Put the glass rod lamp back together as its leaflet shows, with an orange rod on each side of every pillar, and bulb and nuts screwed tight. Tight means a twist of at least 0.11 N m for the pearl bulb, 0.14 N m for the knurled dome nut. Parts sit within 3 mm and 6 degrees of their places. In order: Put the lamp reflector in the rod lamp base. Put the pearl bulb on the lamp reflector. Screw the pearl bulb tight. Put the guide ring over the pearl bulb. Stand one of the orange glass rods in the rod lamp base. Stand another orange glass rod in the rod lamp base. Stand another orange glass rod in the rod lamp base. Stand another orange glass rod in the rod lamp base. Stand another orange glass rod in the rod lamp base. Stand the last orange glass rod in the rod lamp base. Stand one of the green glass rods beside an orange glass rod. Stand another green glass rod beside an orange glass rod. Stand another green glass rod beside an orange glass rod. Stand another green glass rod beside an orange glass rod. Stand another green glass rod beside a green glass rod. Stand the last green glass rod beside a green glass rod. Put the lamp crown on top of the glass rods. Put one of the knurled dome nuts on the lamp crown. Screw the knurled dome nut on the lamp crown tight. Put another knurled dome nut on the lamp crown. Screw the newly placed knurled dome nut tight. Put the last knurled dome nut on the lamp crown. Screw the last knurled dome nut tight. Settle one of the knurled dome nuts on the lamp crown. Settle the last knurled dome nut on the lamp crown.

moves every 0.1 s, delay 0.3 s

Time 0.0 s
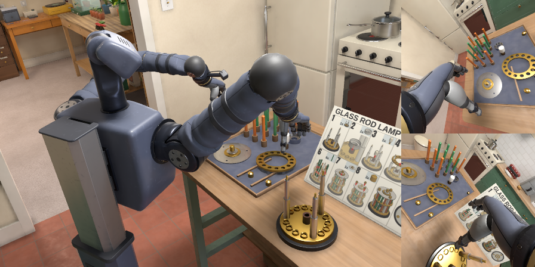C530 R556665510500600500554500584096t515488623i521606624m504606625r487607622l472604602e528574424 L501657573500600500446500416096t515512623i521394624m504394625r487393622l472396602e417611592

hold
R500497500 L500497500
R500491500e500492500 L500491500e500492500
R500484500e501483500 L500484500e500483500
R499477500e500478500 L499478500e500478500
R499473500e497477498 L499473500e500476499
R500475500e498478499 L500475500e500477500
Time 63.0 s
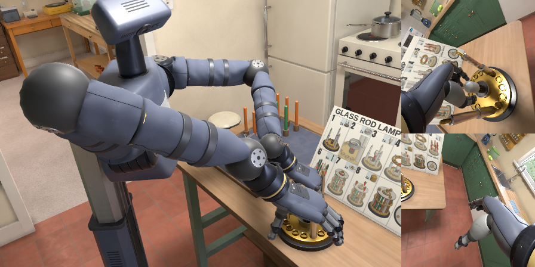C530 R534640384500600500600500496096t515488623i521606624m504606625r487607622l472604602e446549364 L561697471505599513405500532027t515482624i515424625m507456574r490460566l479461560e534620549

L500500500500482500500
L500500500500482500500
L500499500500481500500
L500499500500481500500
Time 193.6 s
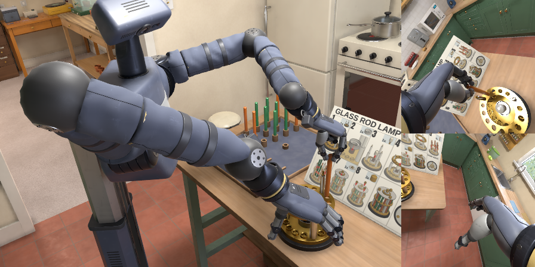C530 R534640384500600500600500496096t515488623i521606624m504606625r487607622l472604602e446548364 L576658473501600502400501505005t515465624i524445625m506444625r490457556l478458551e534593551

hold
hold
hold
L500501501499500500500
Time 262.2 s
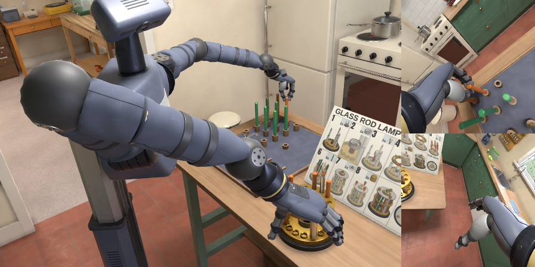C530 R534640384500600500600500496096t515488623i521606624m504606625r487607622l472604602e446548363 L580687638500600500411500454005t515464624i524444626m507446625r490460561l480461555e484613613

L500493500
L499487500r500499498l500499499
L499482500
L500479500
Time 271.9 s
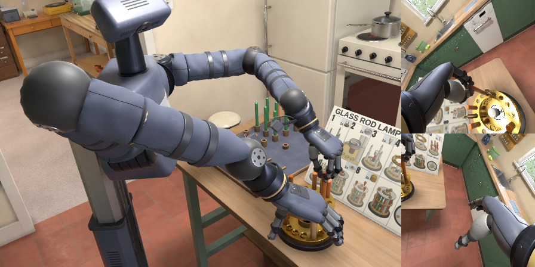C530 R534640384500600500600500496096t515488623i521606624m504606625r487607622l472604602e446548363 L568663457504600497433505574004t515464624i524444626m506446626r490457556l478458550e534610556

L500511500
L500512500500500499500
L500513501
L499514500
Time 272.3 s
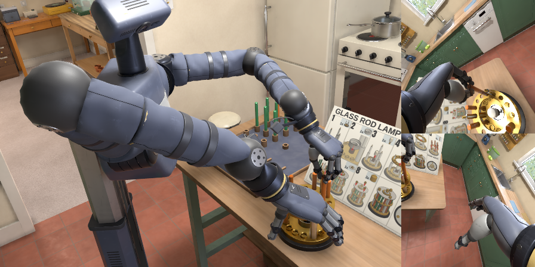C530 R534640384500600500600500496096t515488623i521606624m504606625r487607622l472604602e446548363 L568664457504600497433505574004t515464624i524444626m506446625r490457556l478458550e534611556

L500513500
L500512500
L500512500
L499512500
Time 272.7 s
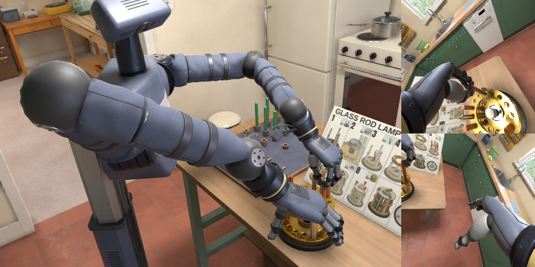C530 R534640384500600500600500496096t515488623i521606624m504606625r487607622l472604602e446548363 L568671457505600497433506574004t515464624i524444626m506446625r490457556l478458550e534615555

L500512500
L500512500t502487496m500503499
L500511500
L500509500
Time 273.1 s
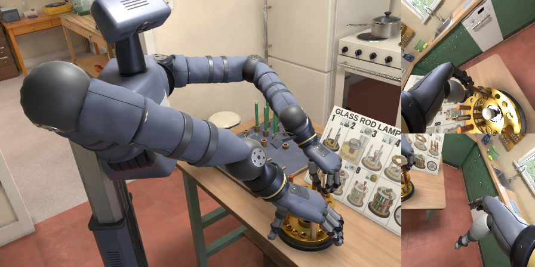C530 R534640384500600500600500496096t515488623i521606624m504606625r487607622l472604602e446548363 L568675457505600497433506574004t515464624i524444626m506446625r490457556l478458550e533617555

L501506500
hold
hold
L499499500
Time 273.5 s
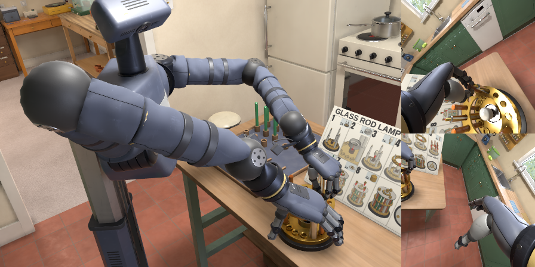C530 R534640384500600500600500496096t515488623i521606624m504606625r487607622l472604602e446548363 L568681457505600497433506574004t515465624i524444626m506446626r490457556l478458550e533620554

hold
hold
hold
Lt501493498i499506498m500501499
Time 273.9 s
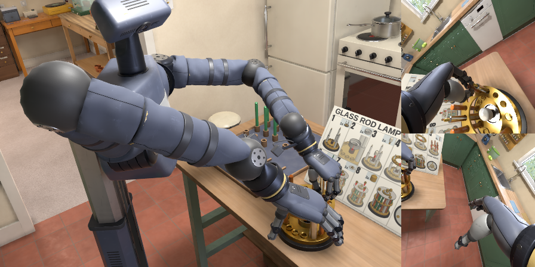C530 R534640384500600500600500496096t515488623i521606624m504606625r487607622l472604602e446548363 L568681457505600497433506574004t515465624i524444626m506446626r490457556l478458550e533620554

Lt500499500i500501500m500501500
Lt500502500i500498500m500498500
Lt500503500i499497500m500497500
Lt500504500i500496500m500496500
Lt500507500i500490500m500489500r500501502l500501501
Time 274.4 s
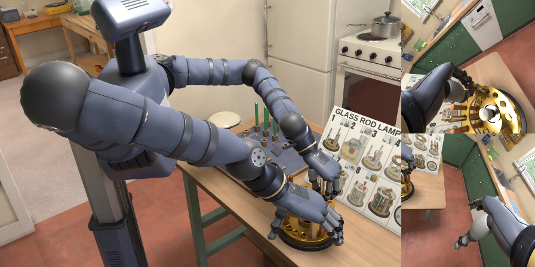C530 R534640384500600500600500496096t515488623i521606624m504606625r487607622l472604602e446548363 L568681457505600497433506574006t515466625i524444626m506446626r490457556l478458550e533620554

Lt500510500i500488499m500487500r500503503l500501503
Lt500506500i500491499r500502506l501502506
Lr500501504
Lr500500503l500501502
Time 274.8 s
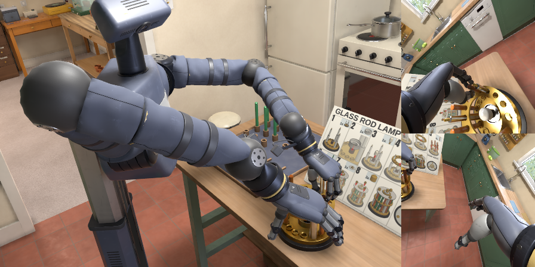C530 R534640384500600500600500496096t515488623i521606624m504606625r487607622l472604602e446548363 L568681457505600497433506574019t515471625i524437626m506438626r490458556l478459551e533620554

Lr500499504l500500502
Li500501500l500500503
Lr500500502
Lr500500502
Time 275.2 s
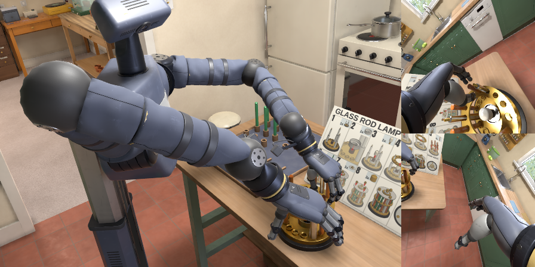C530 R534640384500600500600500496096t515488623i521606624m504606625r487607622l472604602e446548363 L568681457505600497433506574031t515476625i524430625m506430626r490459562l478461556e533620554

Lr500501501l500500501
hold
Lr500501501
L500497500t500501500i500499500
L500491500
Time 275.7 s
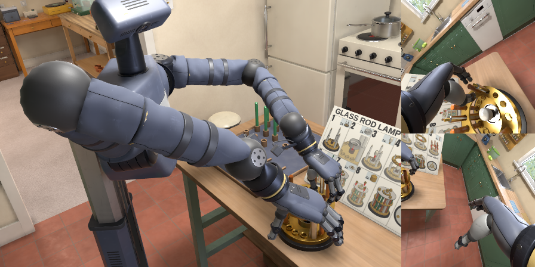C530 R534640384500600500600500496096t515488623i521606624m504606625r487607622l472604602e446548363 L568681457505600497433506574030t515476625i524431625m506430626r490459566l478461559e533620554

L500485500
L500482500
L501479500
L501477500
L501477505500498500500
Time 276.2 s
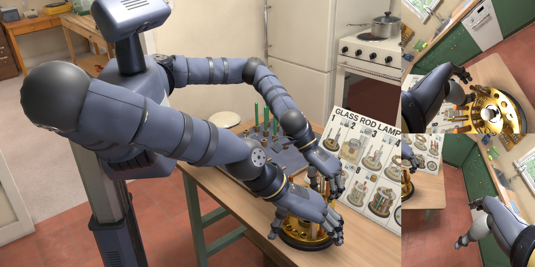C530 R534640384500600500600500496096t515488623i521606624m504606625r487607622l472604602e446548363 L568676457505600497433506574031t514477625i524430625m506430626r490460566l478461559e533617555

L501479515500496500500
L501485523500494501500
L502494529500492501500
L502500533500491500500
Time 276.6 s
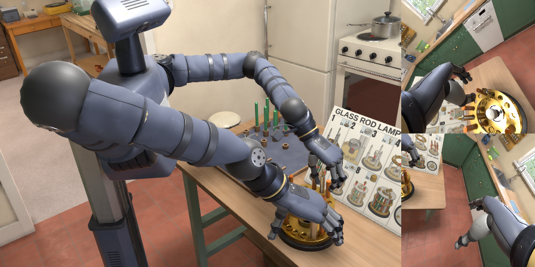C530 R534640384500600500600500496096t515488623i521606624m504606625r487607622l472604602e446548363 L568667458505600497432506573031t514477625i524430625m506430626r490460566l478461559e533612558

L501503537500490500500
L500504540500489501500
L501504544501488501500
L502503546501487501500
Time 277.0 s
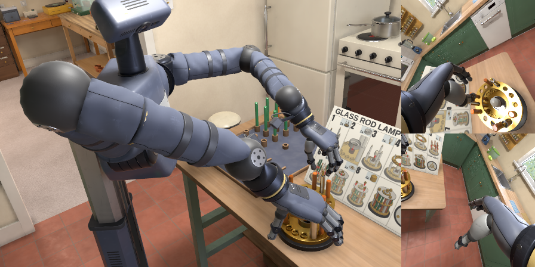C530 R534640384500600500600500496096t515488623i521606624m504606625r487607622l472604602e446548363 L569664471505600497423506564031t514477625i524430625m506430626r490460566l478461559e530611569

L502503546500487501500
L502502546500487500500
L501502546501487500500
L500502546501488501500e478495528
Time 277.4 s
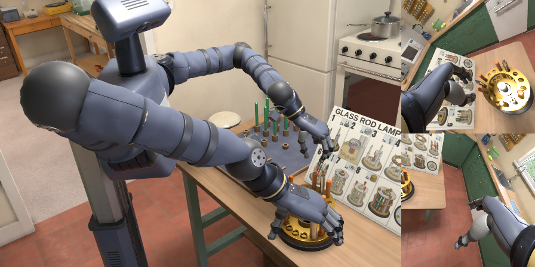C530 R534640384500600500600500496096t515488623i521606624m504606625r487607622l472604602e446548363 L569666491504600498412505548031t514477625i524430625m506430626r490460566l478461559e522612583

L502503547500488501500
L503502547500487501500
L503502547500487501500
L502502548501487500500
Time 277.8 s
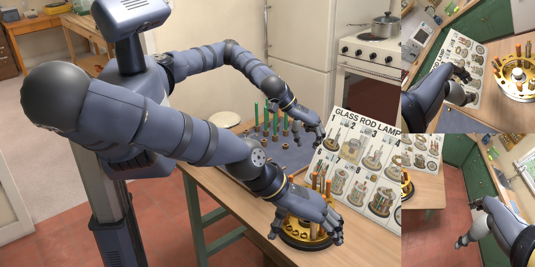C530 R534640384500600500600500496096t515488623i521606624m504606625r487607622l472604602e446548364 L569667511504600499405504531031t514477625i524430625m506430626r490460566l478461559e511611595

L501503549501487500500
L502503548500488501500
L503502546500488501500
L503501546500487501500
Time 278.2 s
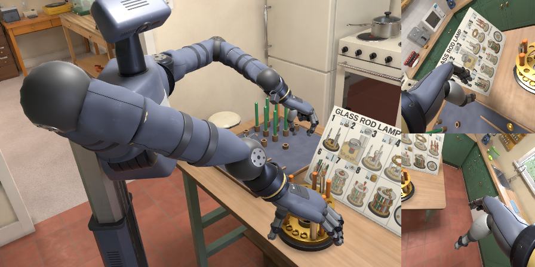C530 R534640384500600500600500496096t515488623i521606624m504606625r487607622l472604602e446548364 L569668532504600500401504511031t514477625i524430625m506430626r490460566l478461559e500610605

L503500547500487500500
L503500547500487500500
L503501546500487501500
L503502546500487501500
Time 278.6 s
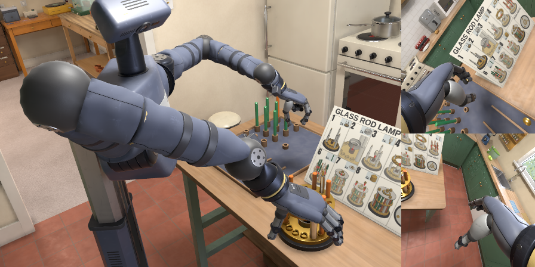C530 R534640384500600500600500496096t515488623i521606624m504606625r487607622l472604602e446548364 L570669553503600500400502492031t514477625i524430625m506430626r490460566l478461559e489609611

L502502545501488500500
L502502544501488500500
L501503544500487500500
L500504545500487500500
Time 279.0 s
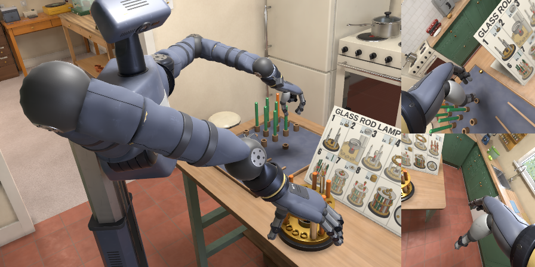C530 R534640384500600500600500496096t515488623i521606624m504606625r487607622l472604602e446548364 L571669573502600500404502473031t514477625i524430625m506430626r490460566l478461559e480609614

L501502547500487500500
L501501547500487501500
L501501547500487501500
L501502546500488500500
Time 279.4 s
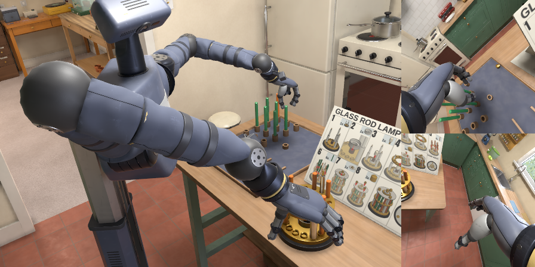C530 R534640384500600500600500496096t515488623i521606624m504606625r487607622l472604602e446548364 L570671593501600500411502455031t514477625i524430625m506430626r490460566l478461559e475608616

L500501545500488500500
L500502545500487500500e500496500
L501503547500487500500
L502503546500488500500
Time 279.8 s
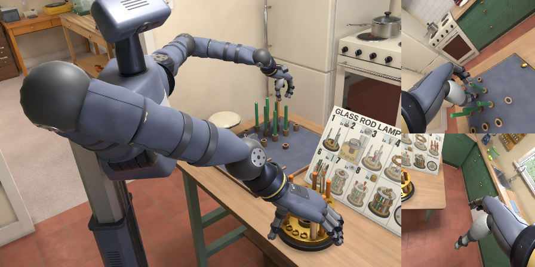C530 R534640384500600500600500496096t515488623i521606624m504606625r487607622l472604602e446548364 L570671613501600500421500439031t514477625i524430625m506430626r490460566l478461559e473608617

L501502543500488500500
L502502539501489500500
L503504535501491500500
L504509529500493500500
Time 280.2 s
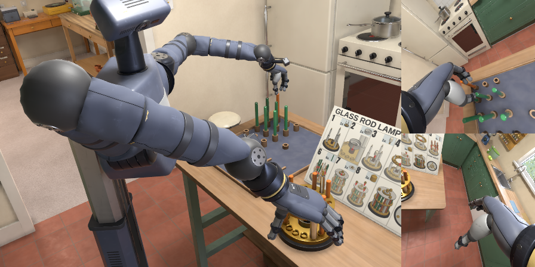C530 R534640384500600500600500496096t515488623i521606624m504606625r487607622l472604602e447547363 L570672633500600499434500425032t514477625i524430625m506430626r490460566l478461559e475607616

L504517522500494500500
L503524514501496500500
L502527506
L501524502e508504497
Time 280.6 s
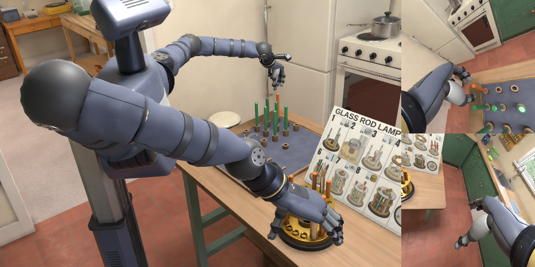C530 R534640384500600500600500496096t515488623i521606624m504606625r487607622l472604602e447547363 L571675647500600499444499417032t514477625i524430625m506430626r490460566l478461559e480610614

L500517501
L500509500
L500504499
hold
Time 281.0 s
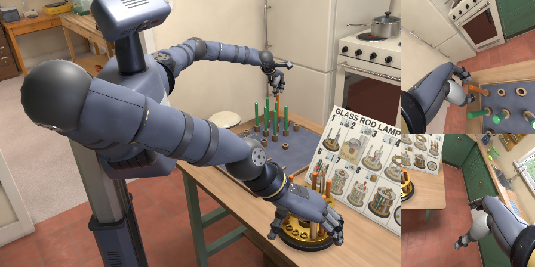C530 R534640384500600500600500496096t515488623i521606624m504606625r487607622l472604602e446548363 L572685650500600500446499416032t514477625i524430625m506430626r490460566l478461559e483612613

hold
hold
hold
Lt501494500i500505500m500506500
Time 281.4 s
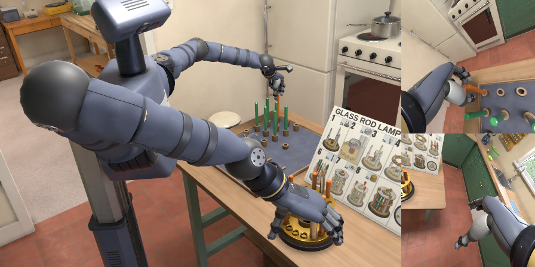C530 R534640384500600500600500496096t515488623i521606624m504606625r487607622l472604602e446548364 L572688650500600500446500416032t514477625i524430625m506430626r490460566l478461559e484612613

hold
Lt500494500i500505500m500506500
Lt500495500i500505500m500506499
Lt500495500i500505500m500506500
Lt500495500i500505500m500506500
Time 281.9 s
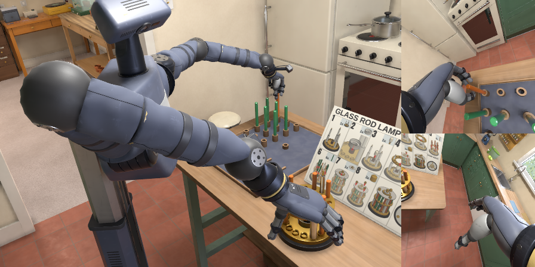C530 R534640384500600500600500496096t515488623i521606624m504606625r487607622l472604602e446548364 L572688650500600500446500416021t515471625i524435625m506436626r490460566l478461559e484612613

Lt500495500i500506500m500505500
Lt500495500i500506500m500506500
Lt500500499i500506500m500501500
Lt500500499i500506500m500501499
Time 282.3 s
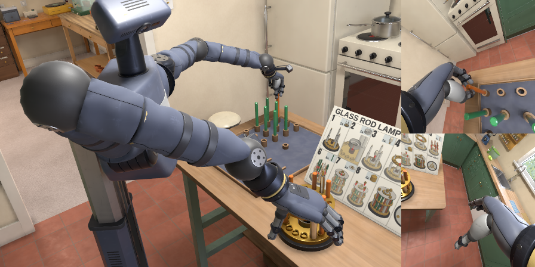C530 R534640384500600500600500496096t515488623i521606624m504606625r487607622l472604602e446548364 L572688650500600500446500416010t515466625i524441626m506442626r490460566l478461559e484612613

Lt500495498i500501499m500504498
Lt501488498i499502499m500506498r500500499l501500499
Lt501485496i499502498m499507497r500500497l501500497
Lt501487497
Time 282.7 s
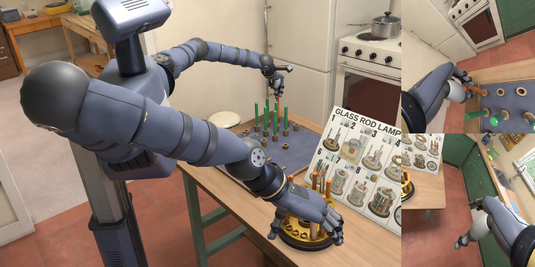C530 R534640384500600500600500496096t515488623i521606624m504606625r487607622l472604602e446548364 L572688650500600500446500416008t515468625i524446626m506443626r490460566l478461559e484612613

Lt500489497i499505498r500500497
Lm500507497r500500497l500500498
Lr500500497l500500498
hold
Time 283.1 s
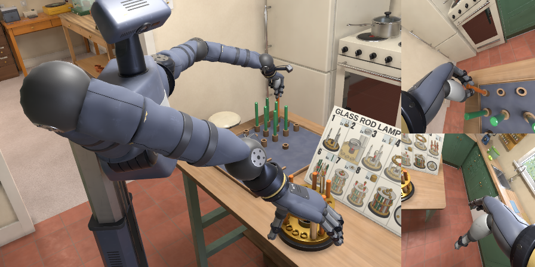C530 R534640384500600500600500496096t515488623i521606624m504606625r487607622l472604602e446548364 L572688650500600500446500416005t516464625i524445625m506443626r490460563l479461557e484612613

Lr500500497l500499498
hold
L500499500
L500493499r500499498l500499498
L500487499
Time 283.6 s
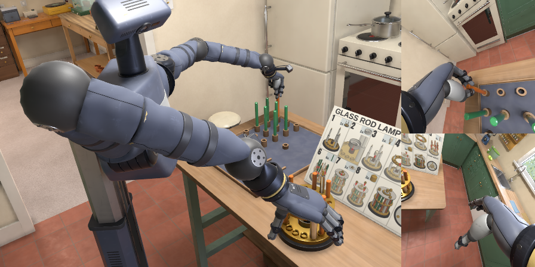C530 R534640384500600500600500496096t515488623i521606624m504606625r487607622l472604602e446548364 L572688650500600500446500416005t516465625i524445625m506443626r490460560l479460554e484612613

L499482500
L499479500r499499499l500499499
L499477501
L499476501
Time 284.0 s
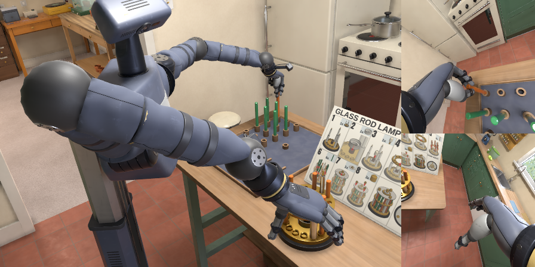C530 R534640384500600500600500496096t515488623i521606624m504606625r487607622l472604602e446548364 L572684650500600500446500416005t515465625i524445625m506443626r490459557l478459552e483611613

L501471500r500498499
L502464500
L500459500
L499457500
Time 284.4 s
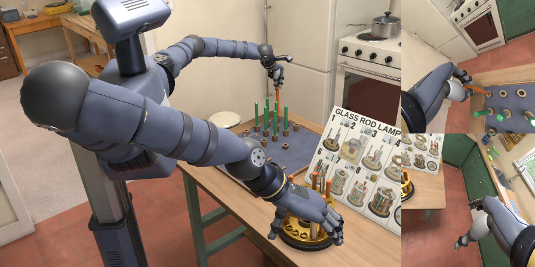C530 R534640384500600500600500496096t515488623i521606624m504606625r487607622l472604602e446548364 L572674650500600500446500416005t515465625i524445625m506443626r490459557l478458551e480608614

L500459500
L501463500t500487496i498505498m500508497
L501469497t500486495i498506498m500509496
L499474491500499500500t500485495
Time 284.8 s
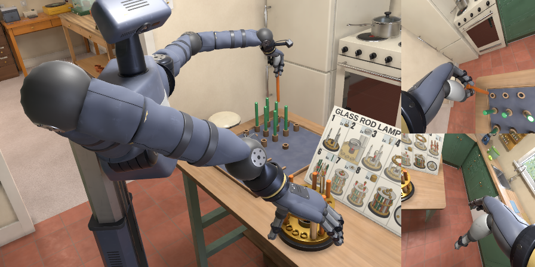C530 R534640384500600500600500496096t515488623i521606624m504606625r487607622l472604602e446548364 L572656650500600500446500416005t515465625i524445625m506443626r490457556l478458551e479605615

L497480482m499509496
L496488474500498500500
L497494468t500488496i499505498m499508496
L498497462500498500500t500489496
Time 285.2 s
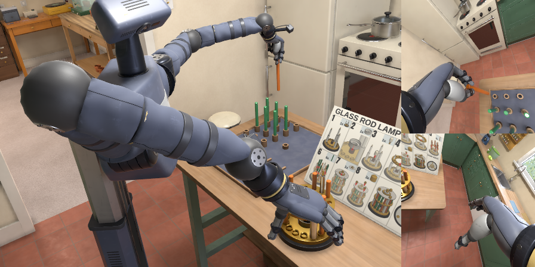C530 R534640384500600500600500496096t515488623i521606624m504606625r487607622l472604602e446548364 L572643648500600500447500415005t515464625i524445625m507443626r490457556l478458551e478603615

L497499458500497501500t500488496
L497499454500497501500t500489497m499507497e504496499
L496499452500497500500t500487496m499508497
L494501451500497500500t501486495i499505498
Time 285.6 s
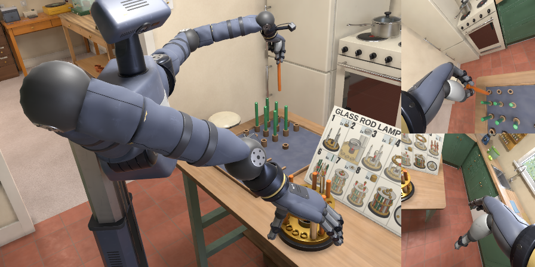C530 R534640384500600500600500496096t515488623i521606624m504606625r487607622l472604602e446548364 L571641633501600500450501414005t515465625i524445625m507443626r490457556l478458551e478603615

L493502451499497501500t501485495m500509496
L492502450499497501500i498506498
L492502451
L493502453500498501500t500486496e518496492
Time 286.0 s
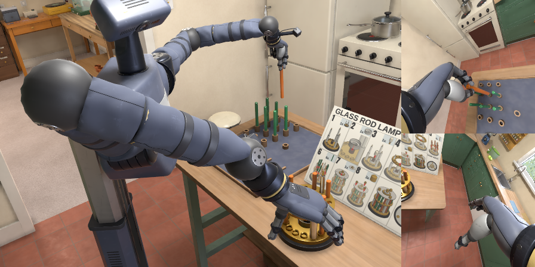C530 R534640384500600500600500496096t515488623i521606624m504606625r487607622l472604602e447547363 L570641615501600501453501412005t515464625i524445625m506444626r490457556l478458551e480602615

Re498502501 L495500455500497500500
L496499456500497500500e524497488
Re499502501 L496499456500497501500t500488496i499506498m500508496
L497498454500497501500t501487496m499509496e528494482
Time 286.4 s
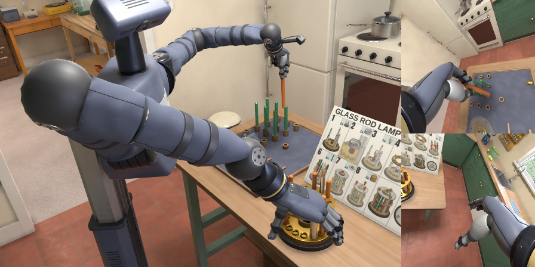C530 R534640384500600500600500496096t515488623i521606624m504606625r487607622l472604602e446548363 L566642591501600501457501410005t515464625i524445625m506444627r490457556l478458551e489602611

Re499501501 L496498453500497501500t500488496m499508496e528487480
L496496452500497500500t501486496m499509496e528478477
L495499452500497500500t501486495e527473474
L494500452500497500500t500487496m500508496e526472471
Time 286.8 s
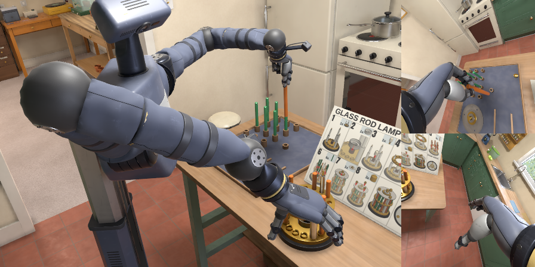C530 R534641384500600500600500496096t515488623i521606624m504606625r487607622l472604602e446548364 L565642571500600501461502408005t515464625i524445625m506444626r490457556l478458551e501599604

L494499453499497500500t500486495i498506497m500509496e525470467
L494500454499497501500e523469463
L494500453500497501500e520467458
L494499452e517466454
